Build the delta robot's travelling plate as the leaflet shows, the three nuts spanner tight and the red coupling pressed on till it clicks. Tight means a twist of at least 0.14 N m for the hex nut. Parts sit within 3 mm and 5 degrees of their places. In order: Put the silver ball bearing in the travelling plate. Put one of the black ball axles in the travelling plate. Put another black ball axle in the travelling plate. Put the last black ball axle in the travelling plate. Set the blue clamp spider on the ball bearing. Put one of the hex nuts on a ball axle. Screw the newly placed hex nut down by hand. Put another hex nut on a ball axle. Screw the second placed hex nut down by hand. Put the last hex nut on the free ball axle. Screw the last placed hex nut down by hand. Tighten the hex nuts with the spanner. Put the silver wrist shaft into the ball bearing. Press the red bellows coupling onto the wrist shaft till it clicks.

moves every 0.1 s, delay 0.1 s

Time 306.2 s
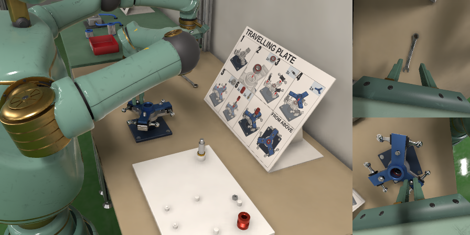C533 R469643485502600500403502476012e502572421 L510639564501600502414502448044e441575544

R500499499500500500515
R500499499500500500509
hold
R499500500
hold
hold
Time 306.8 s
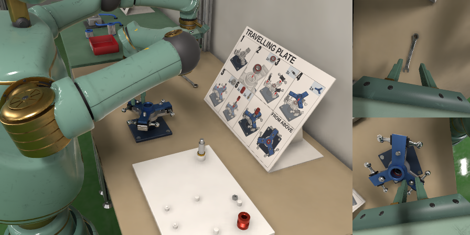C533 R469643484502600500403502476021e502572421 L510639564501600502414502448044e441575544

hold
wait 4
R500499500500493500500
R500499500500481500500
R499500499500472500500
R499500499500469499500
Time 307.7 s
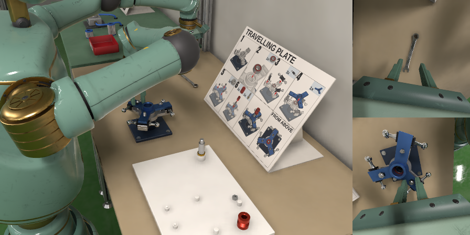C533 R469643485502600500409502459021e502571421 L510639564501600502414502448044e441575544

R499499500500468499500
R500499500500468500500
R500499500500469500500
R500500500501469500500
R499500500501469500500
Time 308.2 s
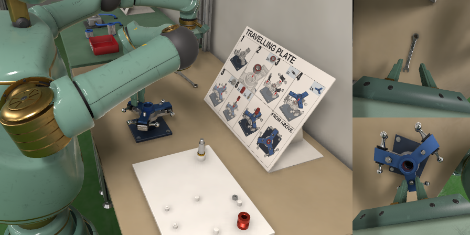C533 R469643484502600502447502415021e502569421 L510639564501600502414502448044e441575544

R499499499500469500500
R499499499500468499500
R499500500500468499500
R499500500500469500500
R500499499500469500500
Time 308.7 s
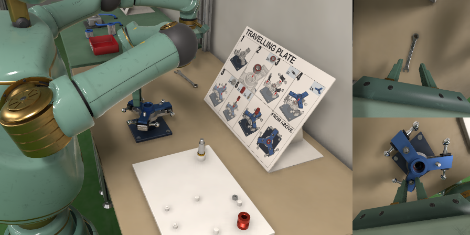C533 R468643484501600503502503400021e501568421 L510639564501600502414502448044e441575544

R500499499501469500500
R500499500501469499500
R500500500500469499500
R499500500500468500500
R499499500500469500500
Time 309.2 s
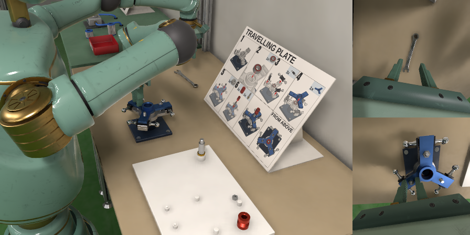C533 R469643483500600503557503418021e501566421 L510639564501600502414502448044e441575544

R500499499500468500500
R500499499500468499500
R500499500501469499500
R499500500500469500500
R500500499500469500500
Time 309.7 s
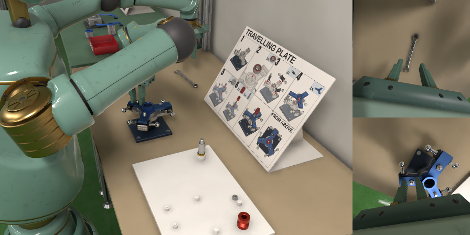C533 R469643483499600503593503462021e500565421 L510639564501600502414502448044e441575544

R500500500500469500500
R500499500500468500500
R499499500500468500500
R499499499501476500500
R499500499500488500500
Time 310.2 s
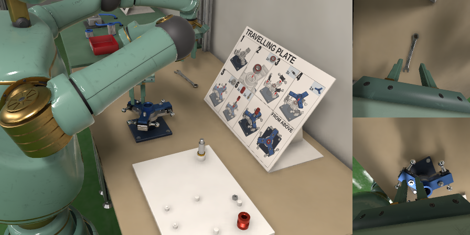C533 R470643483497600502598502519021e500564421 L510639564501600502414502448044e441575544

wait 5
R500499500
hold
hold
hold
R499500499501500500495
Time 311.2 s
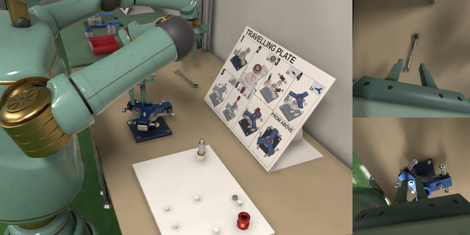C533 R470643483497600501597503524021e499564421 L510639564501600502414502448044e441575544

hold
R500499500500500500495
R500499500
R499499500500500499496
hold
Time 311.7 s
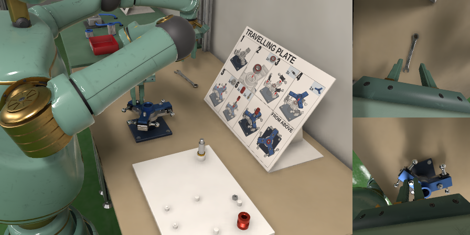C533 R470643483497600502597503524013e500564421 L510639564501600502414502448044e441575544

R499499500500500500500
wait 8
R500499500
hold
hold
hold
hold
R500499500500509500500
R500499500500524500500
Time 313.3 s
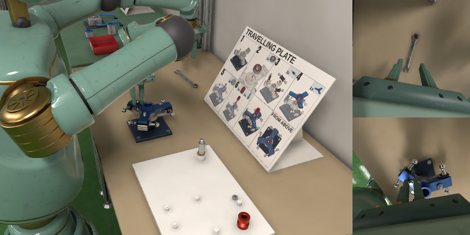C533 R470643483497600502597502524012e499564421 L510639564501600502414502448044e441575544

R499499500500535500500
R500499500500533500500
R500500500500493500500
hold
hold
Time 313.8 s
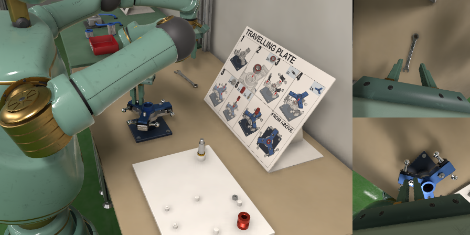C533 R469643483498600502600503493012e500565421 L510639564501600502414502448044e441575544

hold
hold
R500500500500500500514
R500500500500500500509
hold
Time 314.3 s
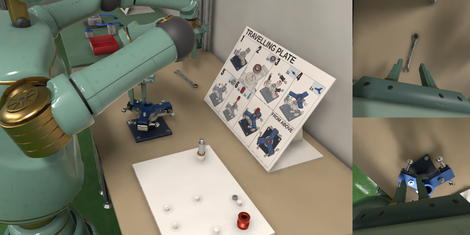C533 R470643483497600502600503501025e500564421 L510639564501600502414502448044e441575544

R499499499
hold
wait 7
R499500500500499500500
hold
R499500500500499500500
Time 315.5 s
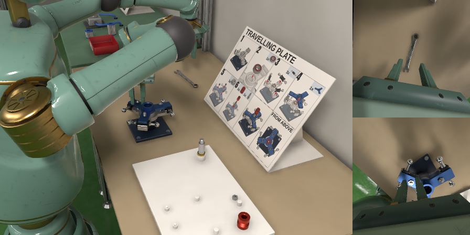C533 R470643483497600502600503501021e500564421 L510639564501600502414502448044e441575544

hold
R500499499
hold
hold
R499500500
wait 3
R499499500500500500495
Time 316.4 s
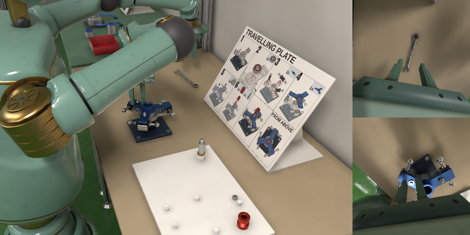C533 R469643483497600502600503502021e500564422 L510639564501600502414502448044e441575544

hold
R500499499500500500495
R500500499
R499500499500500500496
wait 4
R499499500
hold
hold
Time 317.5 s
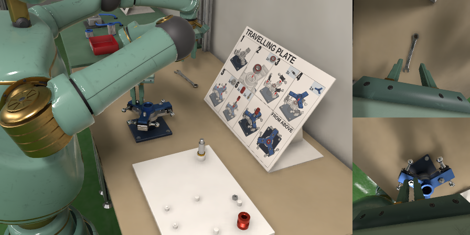C533 R469643483497600502600503502012e499564422 L510639564501600502414502448044e441575544

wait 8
R500499499500502500500
R500499499500506500500
R500499500500510500500
R499499500500511500500
R500499499500496500500
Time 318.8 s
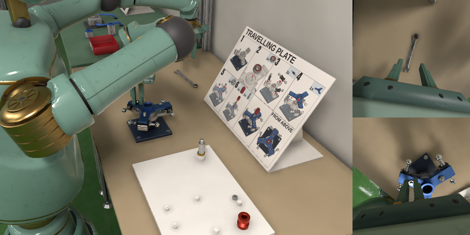C533 R469643483497600502600503492012e500565422 L510639564501600502414502448044e441575544

hold
hold
hold
hold
R500499499500500500514
R500499499500500500509
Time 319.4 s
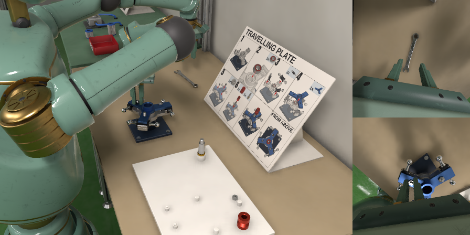C533 R469643483497600502600503498018e500564421 L510639564501600502414502448044e441575544

R499500500
R499500500
hold
hold
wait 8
R500492499
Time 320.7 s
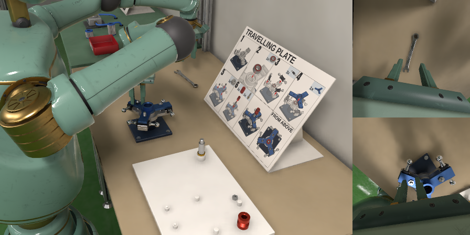C533 R469643483497600502600503498021e500565421 L510639564501600502414502448044e441575544

R500485499500500499500
R502479496
R506477492500499499500
R514483483500498499500
R521491473499498499504
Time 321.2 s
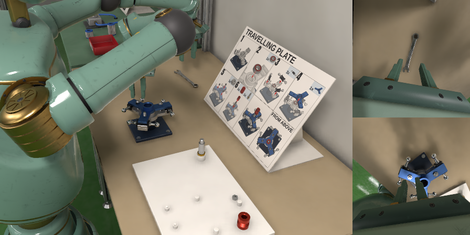C533 R471635481498600502600502498021e500559419 L510639564501600502414502448044e441575544

R525497467
R526499465500499500500
R527500465500498500497
R528499465
R528499466499499500500
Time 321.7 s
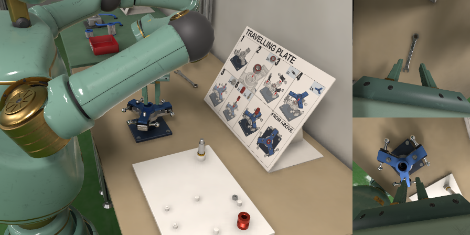C533 R485633463499600502600501502022e509556397 L510639564501600502414502448044e441575544

R527500466499498500500
R527500466
R527500466
R527499466500499500504
R527499465500498500500
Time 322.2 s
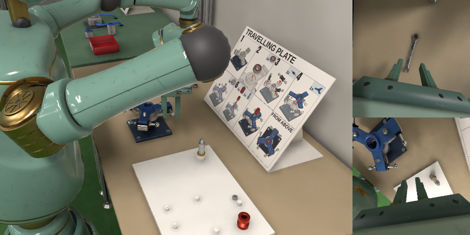C533 R499633447499600502600501504022e513556380 L510639564501600502414502448044e441575544

R527500465499498500497
R527501466499498500500
R527504466
R527507466500499499500
R526511466499499499500
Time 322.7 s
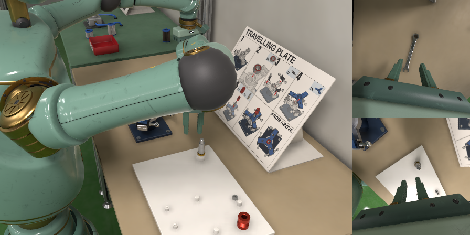C533 R513634429498600502600502507024e512558360 L510639564501600502414502448044e441575544

R526514467499498500500
R525515468e495509476
R525515467500498500500
R525514467500498499500e494514476
R525514468
